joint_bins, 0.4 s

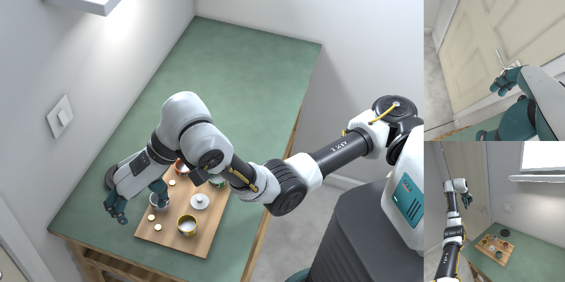R joints 83 -13 69 -7 -112 3, 637 -116 367, 0 0 -100, 100 8 0, 63, tips 15 10 125, 23 87 126, 6 88 125, -10 40 64, -21 39 59. Torso joints 329. Base. Camera 661 352 1103, -21 -61 -76, -95 32 1

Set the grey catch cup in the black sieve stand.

93 156 160 158 131 106 192 128 128 128 128 128 128 128 128 128 128 128 129 128 128 128 128 128 128 128
